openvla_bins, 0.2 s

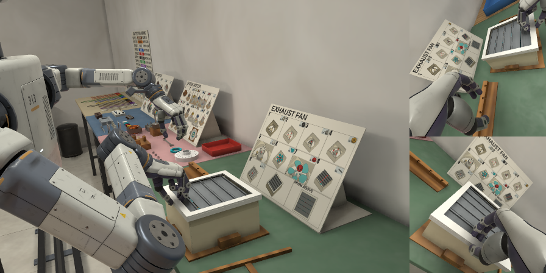R -79 166 947, 23 92 33, 87 -35 36, 12, tips 15 33 124, 24 60 125, 6 59 125, -10 43 56, -22 42 51. L -112 -5 1229, 8 95 29, -86 -8 50, 42, tips 15 -19 124, 23 -76 125, 6 -75 125, -10 -40 66, -21 -39 59. Base. Camera 1346, -8 -95 -29

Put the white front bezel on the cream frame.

128 128 128 128 128 129 1 128 122 130 129 131 130 128 133 131 128 128 128 128 128 128 132 133 120 129 136 132 97 128 125 128 128 133 128 128 132 128 128 128 128 128 128 128 128 128 128
